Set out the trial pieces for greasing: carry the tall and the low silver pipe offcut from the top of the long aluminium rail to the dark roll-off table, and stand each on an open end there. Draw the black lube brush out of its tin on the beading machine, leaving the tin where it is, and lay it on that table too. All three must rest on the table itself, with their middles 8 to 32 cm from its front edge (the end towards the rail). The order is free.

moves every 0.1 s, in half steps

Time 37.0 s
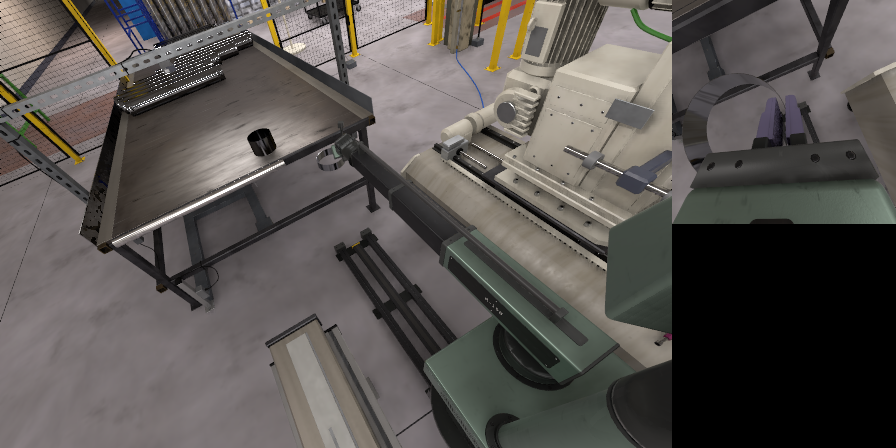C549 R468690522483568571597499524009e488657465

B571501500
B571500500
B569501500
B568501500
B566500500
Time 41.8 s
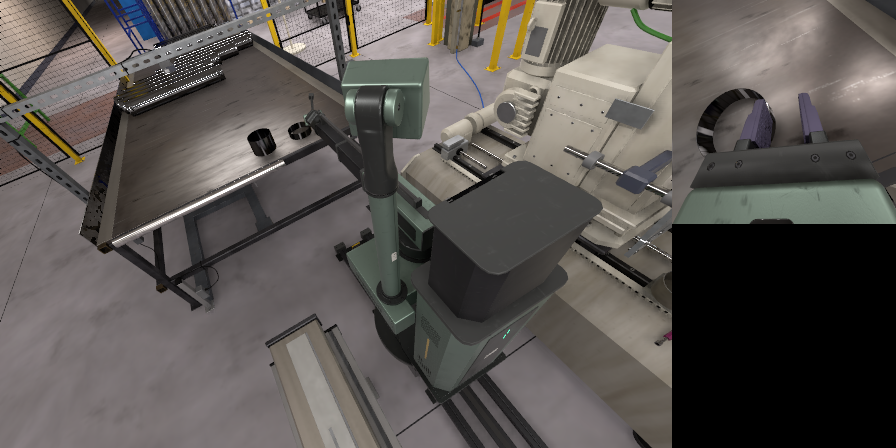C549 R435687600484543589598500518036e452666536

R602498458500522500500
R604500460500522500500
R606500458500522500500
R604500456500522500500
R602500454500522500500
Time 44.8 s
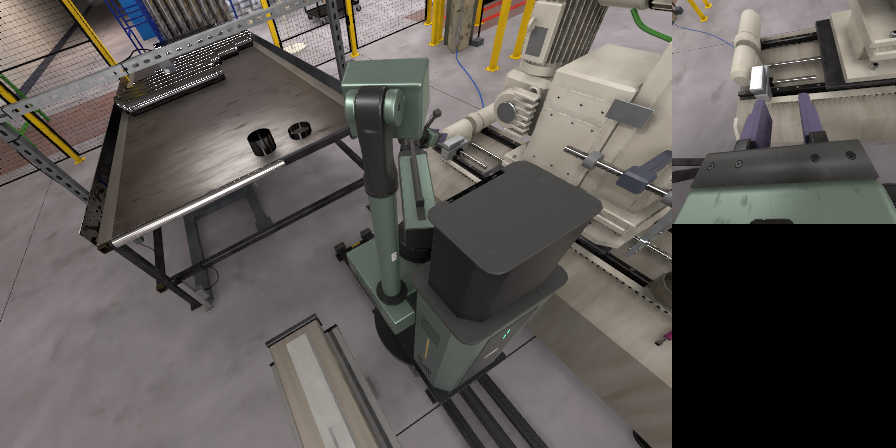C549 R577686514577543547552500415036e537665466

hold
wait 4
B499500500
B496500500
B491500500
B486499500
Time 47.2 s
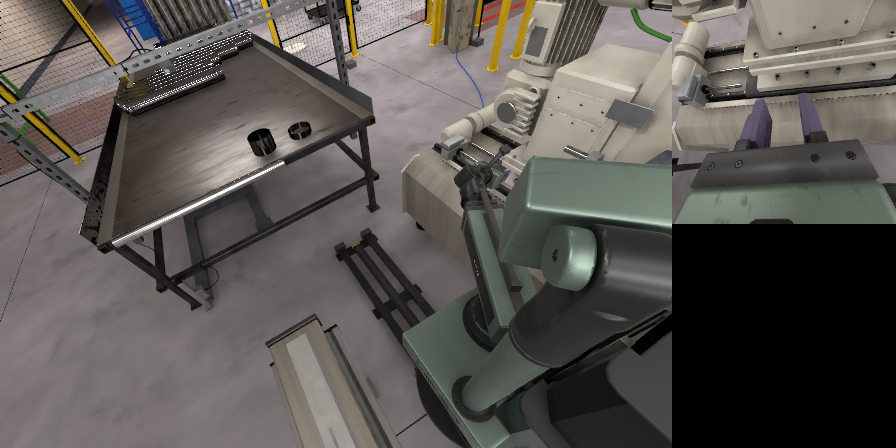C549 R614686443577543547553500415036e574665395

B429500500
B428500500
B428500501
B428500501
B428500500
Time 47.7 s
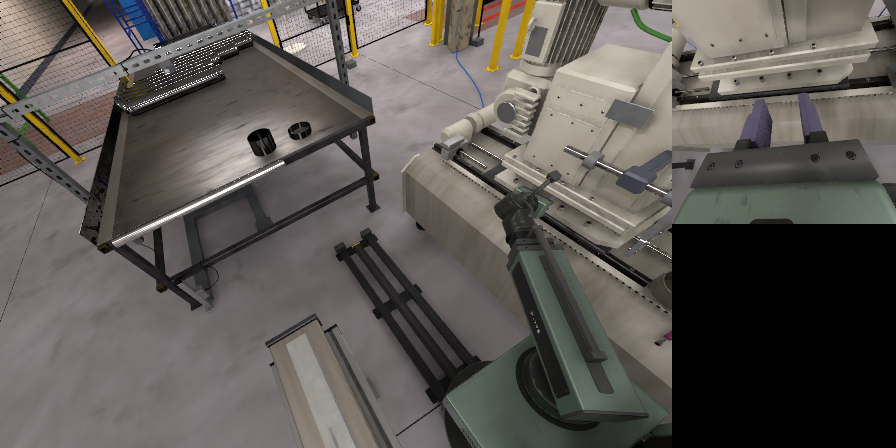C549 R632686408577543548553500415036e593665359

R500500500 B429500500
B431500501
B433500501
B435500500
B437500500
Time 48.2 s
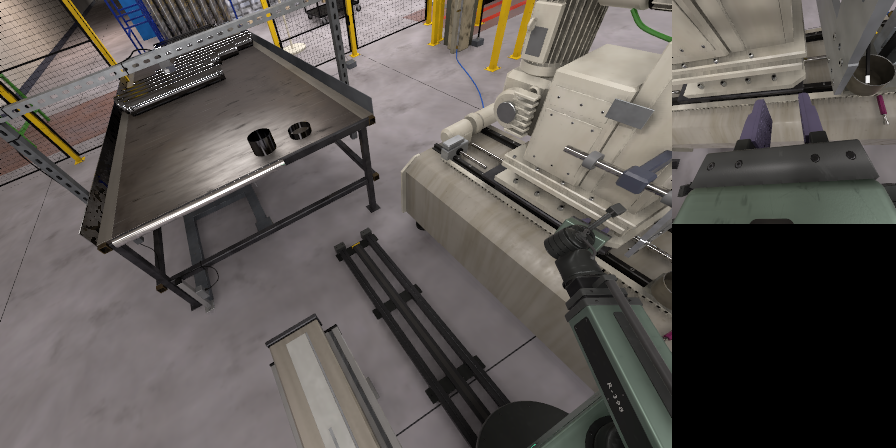C549 R650686374577543548553500415036e611665325

B440500500
B444500501
B447500501
B450500500
B454500500
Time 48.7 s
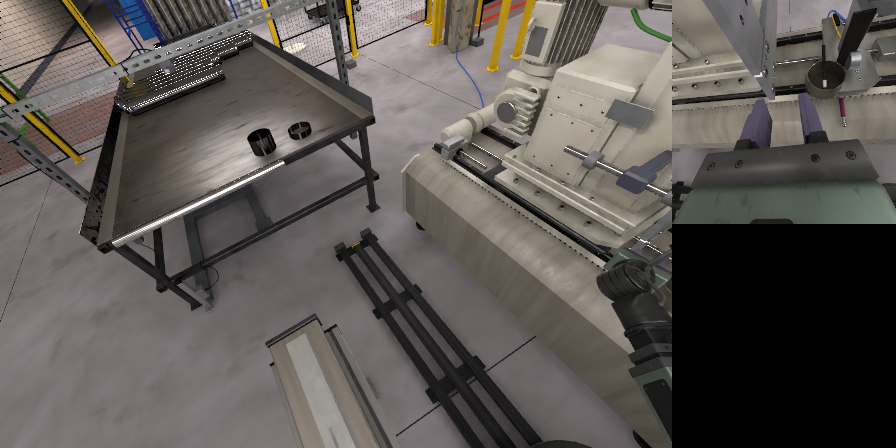C549 R664686346577543548553500415036e625665298

B459500500
B464500500
B469500500
B474500501
B479500501
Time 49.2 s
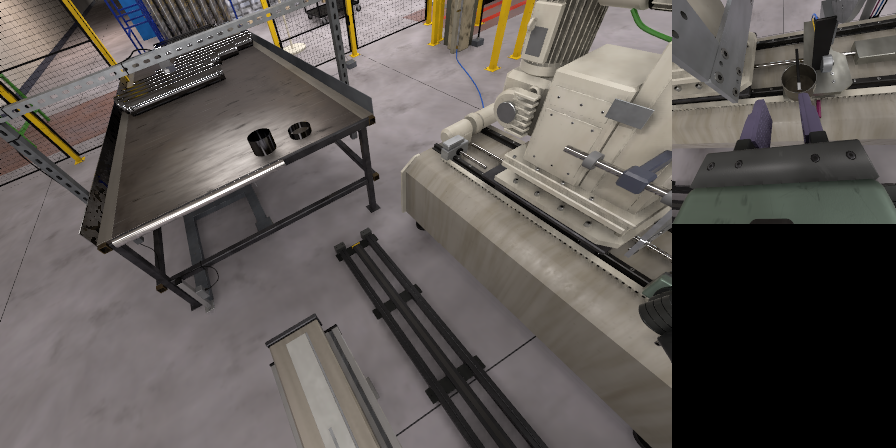C549 R673686329577543548553500415036e634665281

B484500500
B489500500
B495500500
hold
hold
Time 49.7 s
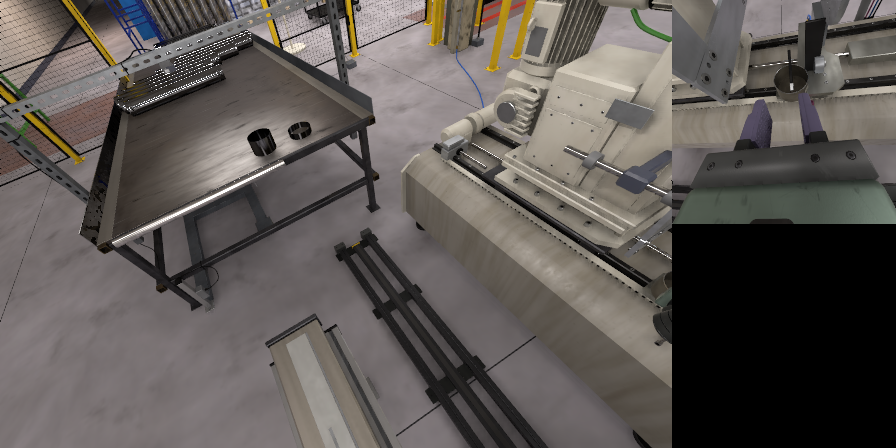C549 R676686325577543548553500415036e636665276

hold
hold
R500504500
R500514500e500514500
R500530500e500530500
R500542500e500540500
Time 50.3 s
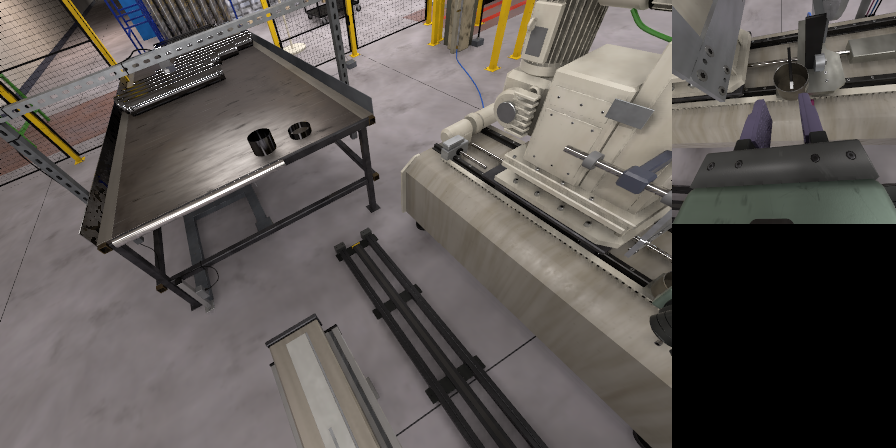C549 R676690325577543548553500415036e636669276

R500552500e502544502
R500558500e502544502
R500552500e502542502
R500548500e500542500
R500548500e500542500
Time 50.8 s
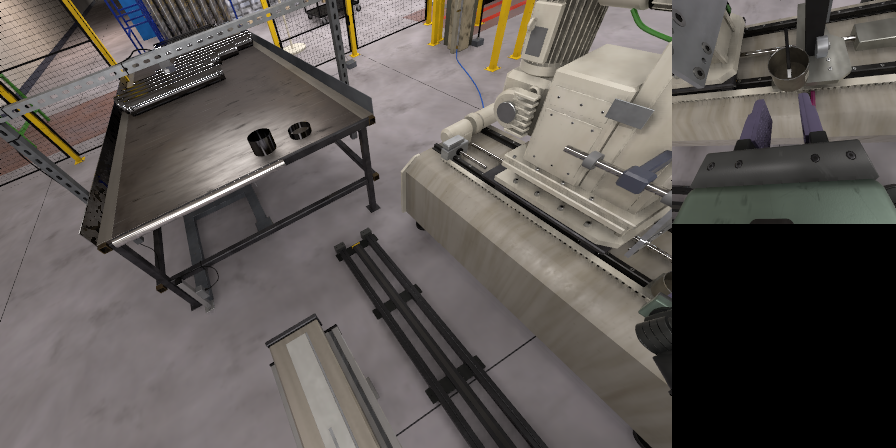C549 R676703325576544548553500415036e637681277

R500550500e500542500
R500550500e500542500
R500548500e500542500
R500544500e500542500
R500534500e498540498
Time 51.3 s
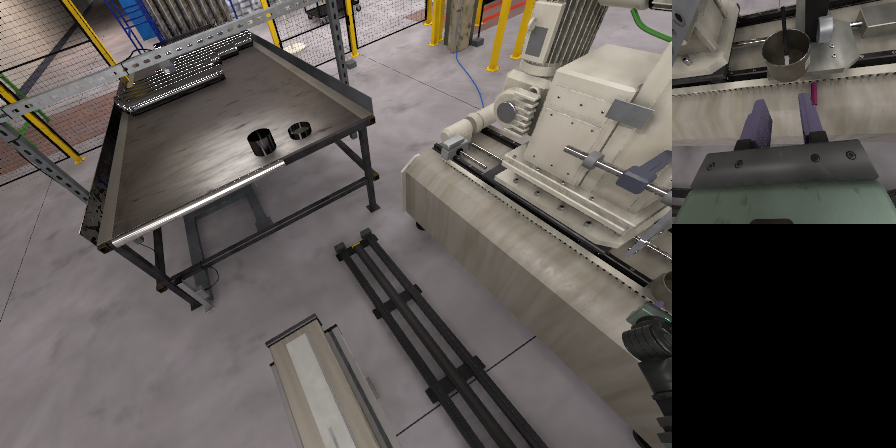C549 R676715325576544548553500415036e637694276

R500518500e498522500
hold
hold
R500500500
hold
hold
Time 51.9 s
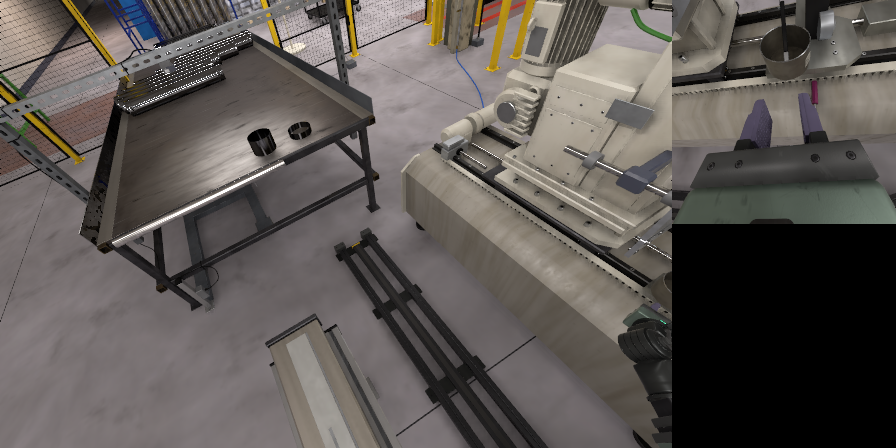C549 R676718325577543548553500415036e636697276

R508500504
R522500511500502500500
R543500522500504500500
R563500529500506500500
R578500539500508500500
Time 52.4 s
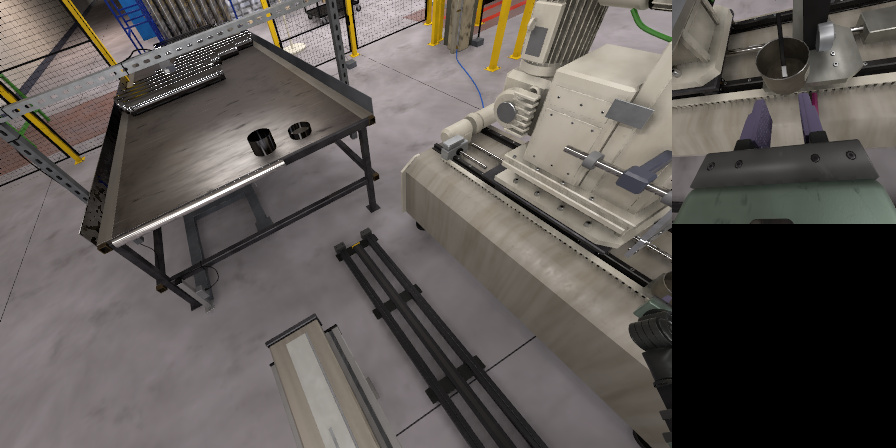C549 R687718330578543545550500413036e643697282

R586500545500506500500
R588500548500506500500
R588500550
R590498552500502498500
R588498552500502498500
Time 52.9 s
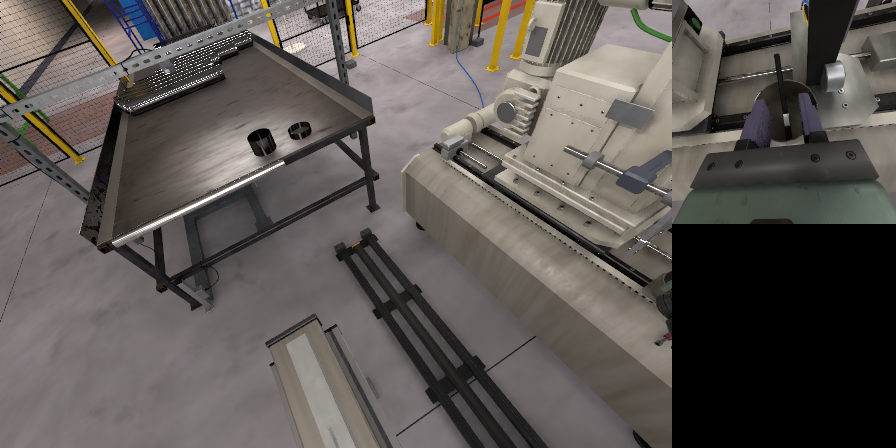C549 R712718344580543542547500411036e663697298

R582500553502502500500
R576500549
R562500538
R541498528
R523498517
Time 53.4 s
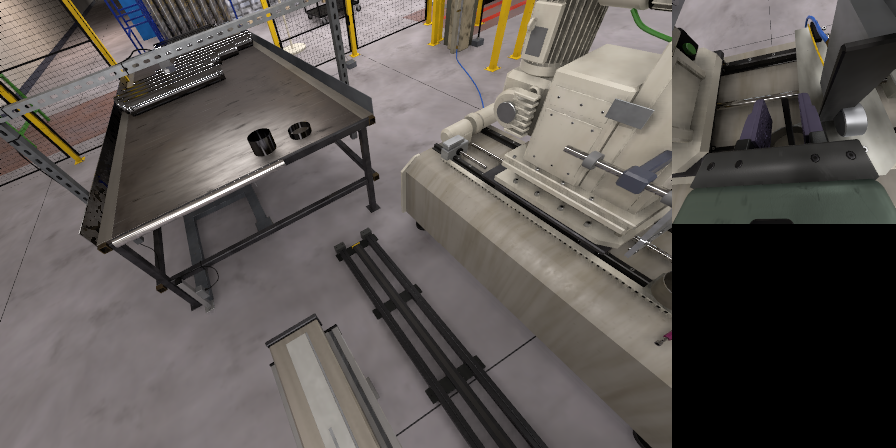C549 R729718355580543541546500411036e679697311

hold
R502500500
hold
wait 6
R502508502496500504492
R504516504494500508500
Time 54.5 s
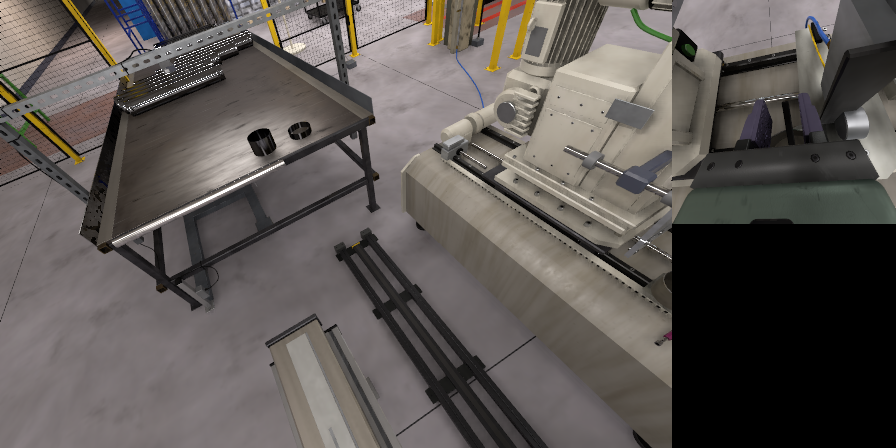C549 R729718355580545541546500411036e681697312

R506520504494500512500
R506524502492500512500
R504522502492500512500
R502518502494500510500
R502508502496500506500
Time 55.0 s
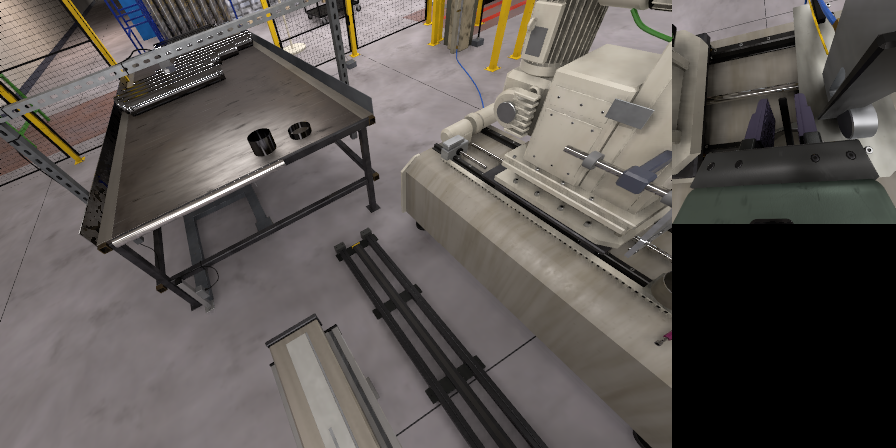C549 R731724356574555538546499411028e684697314

hold
R500500500
R500500500500500502472
hold
hold
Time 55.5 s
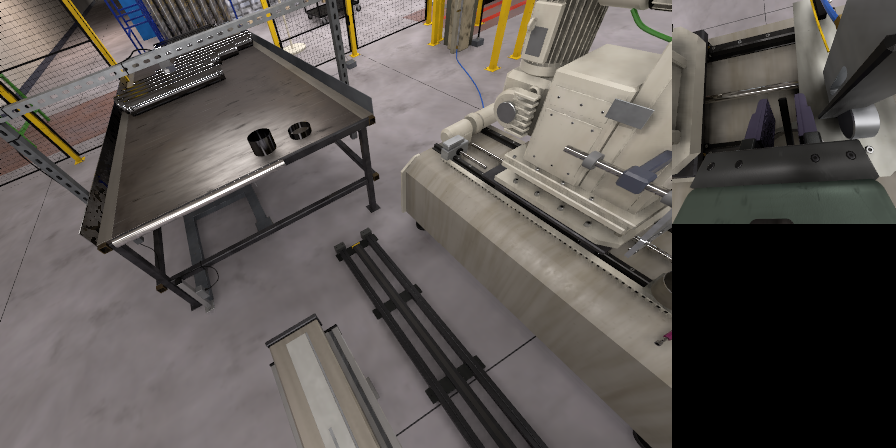C549 R731724356573556538546500411028e685697315

hold
hold
hold
hold
hold
R500496500
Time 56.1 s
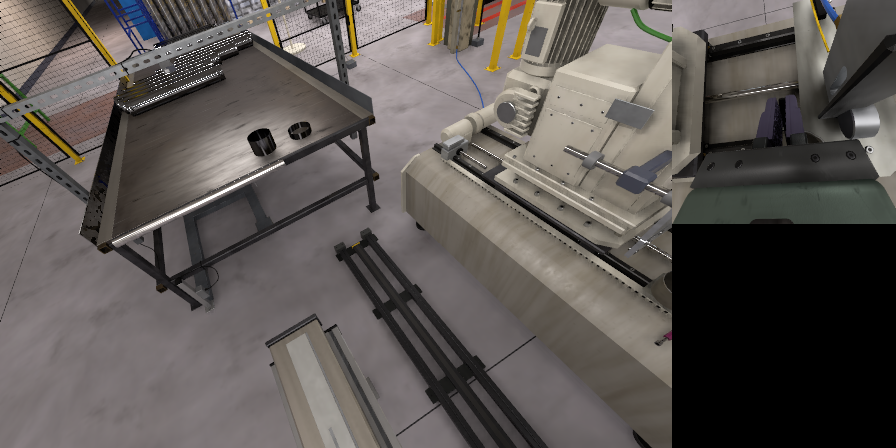C549 R731724356574556538546500411009e685697315

R500484500e498484500
R500468500e498468500
R500454500e498460500
R500446500e496456498
R500444500e496456498
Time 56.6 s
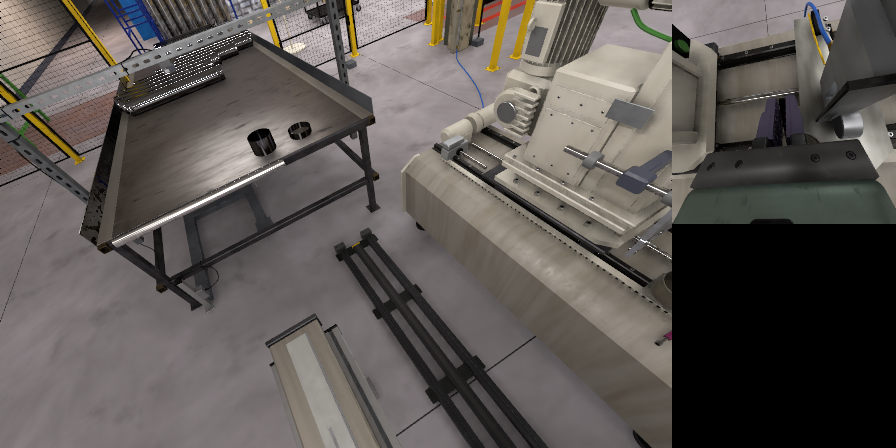C549 R731714356574555538546500411009e685688315

R500448500e498458500
R500452500e498458500
R500460500e502458502
R500476500e502470502
hold
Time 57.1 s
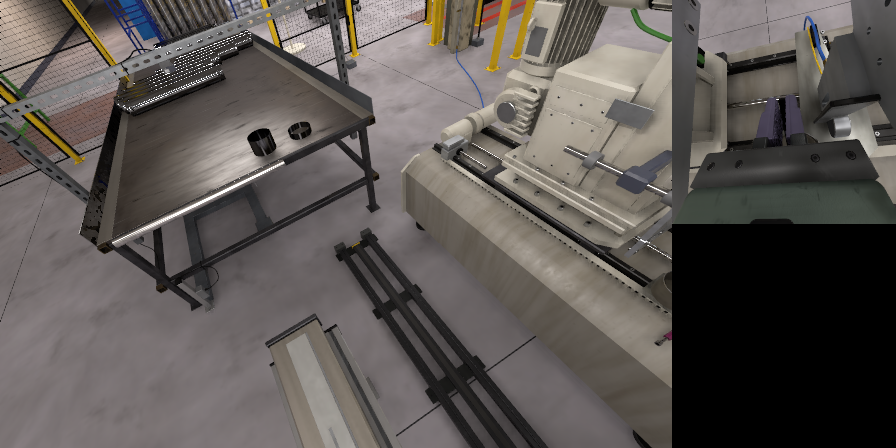C549 R731704356573556538546500411009e685677315

hold
hold
hold
R484500491
R465500481500502500500
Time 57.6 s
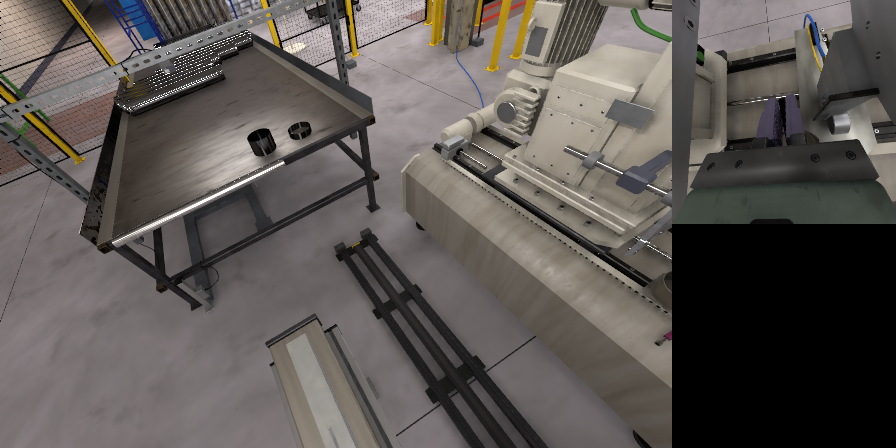C549 R728704355574556538546500411009e684677314

R445500468
R428500459
R414500451500502500500
R410500448
R408500446
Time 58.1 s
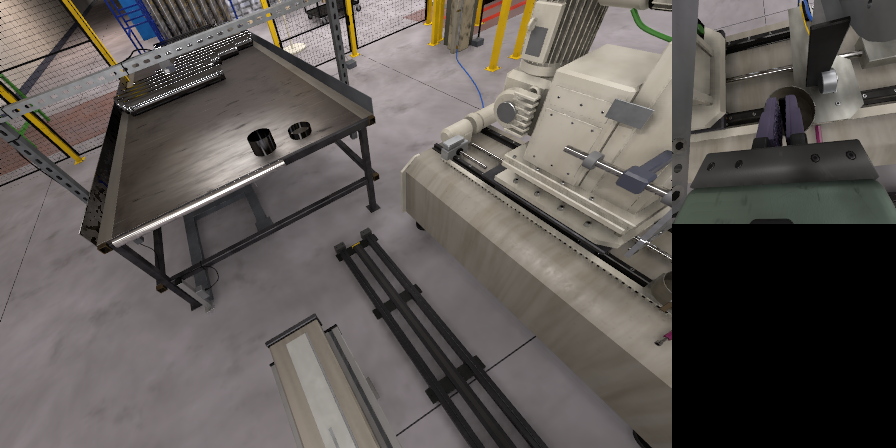C549 R706704342574556537544500410009e665677302

R406502450
R405502484498492502500
R403502524498482502500
R404502552500474500500
R407500564500470502500
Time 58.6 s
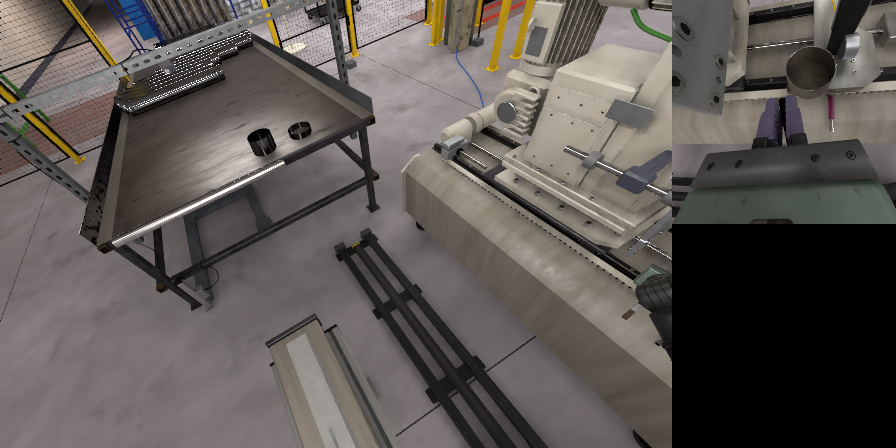C549 R680704345568556547557499418009e645677296

R407502570500468502500
R407502572500466502500
R407502570500466500500
R407502568500466500500
R405502566500466502500
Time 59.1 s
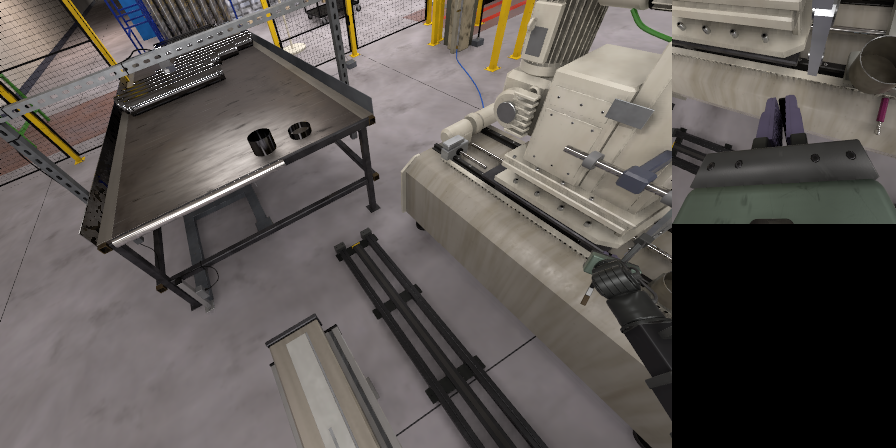C549 R657704362553557563577499436009e631676306

R400502562502466502500
R398502556502466502500
R396500554500468500500
R396500552500470500500
R394500550500468502500
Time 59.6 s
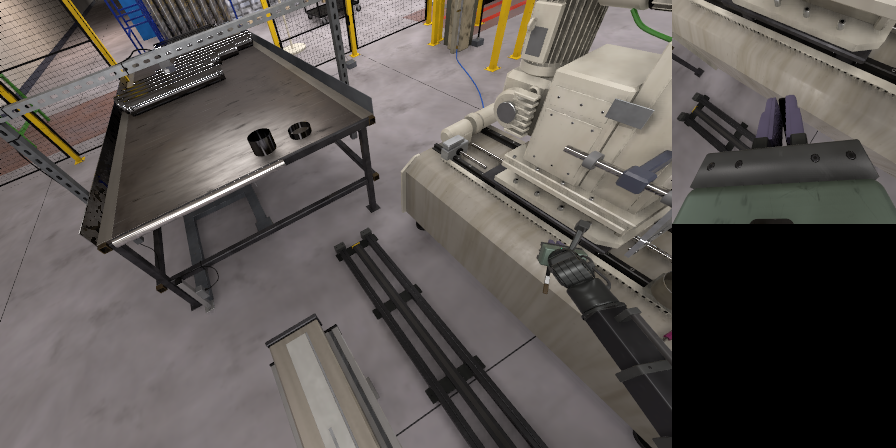C549 R626705379529557577593499465009e616677315

R394500546500468502500
R394500544500470500500
R394500544498470500500
R394502542498472502500
R399500538500474502500
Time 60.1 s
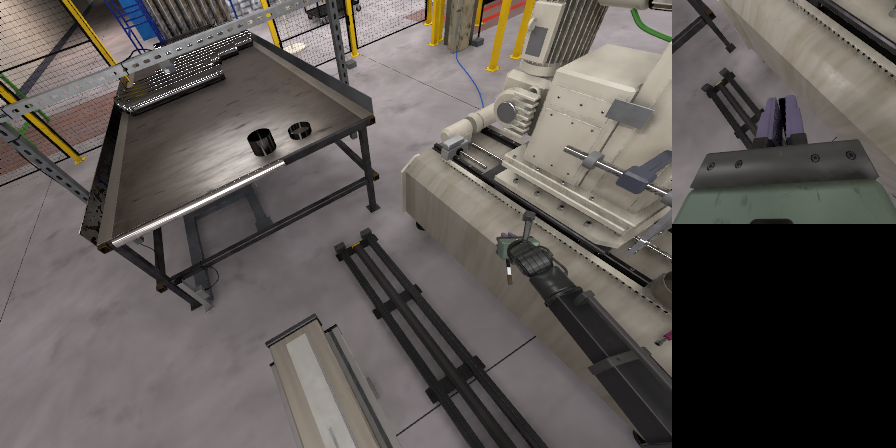C549 R597705390508558581600499491009e600676325

R409500534502474500500
R431500525500480500500
R453500518500488502500
R474500511500494502500
hold
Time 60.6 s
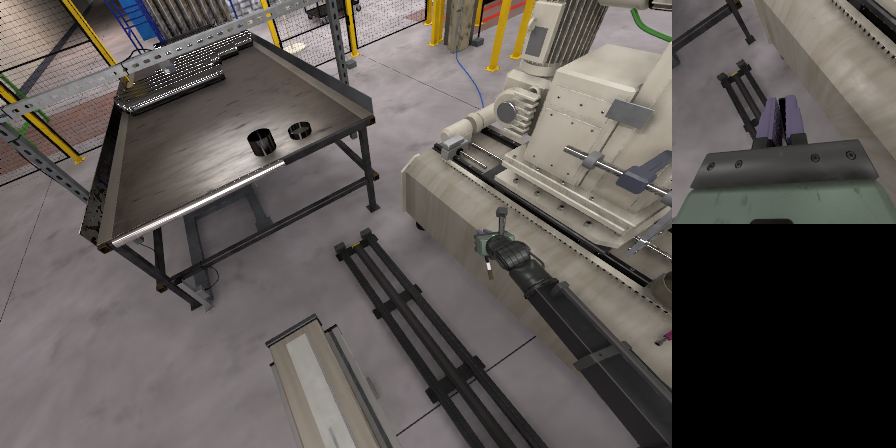C549 R583705395497558581600500503009e591676331

hold
hold
R500496500
R500486500e502488498
R500472500e502472500
R500456500e502462498
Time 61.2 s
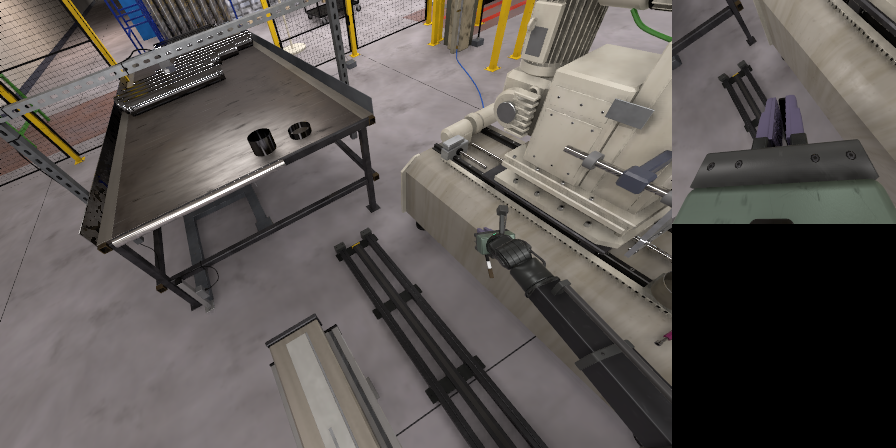C549 R583702395497558582600500503009e591673331

R500446500e502456496
R500444500e502456496
R500448500e502458498
R500450500e502458498
R500450500e502458498
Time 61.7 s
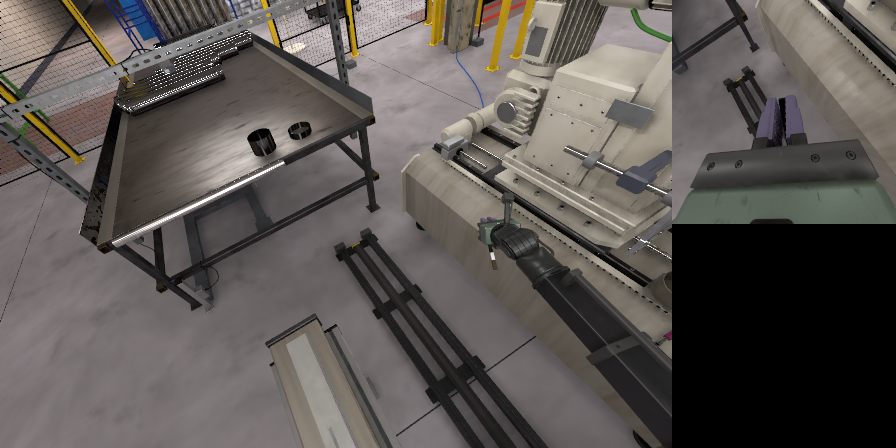C549 R583688395497556583600500503009e591661331

R500448500e502458498
R500450500e502458500
R500460500e500458502
R500474500e500468504
hold
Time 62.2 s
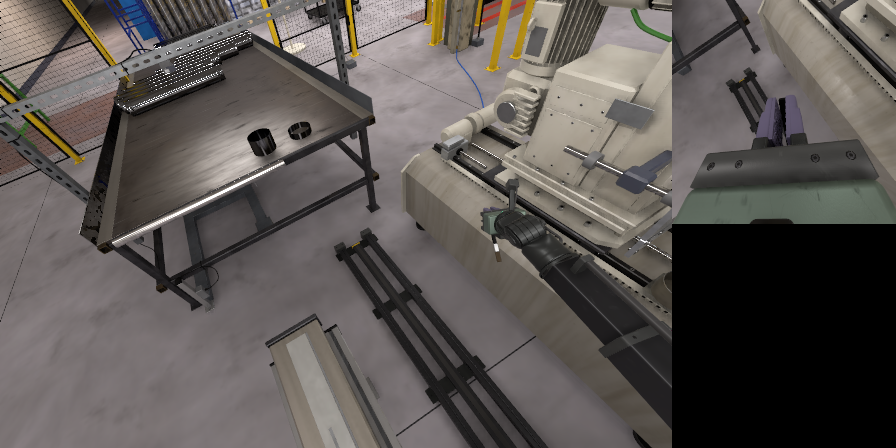C549 R583677395497558582600500503009e591649331

hold
hold
hold
hold
B502500500
B506500500
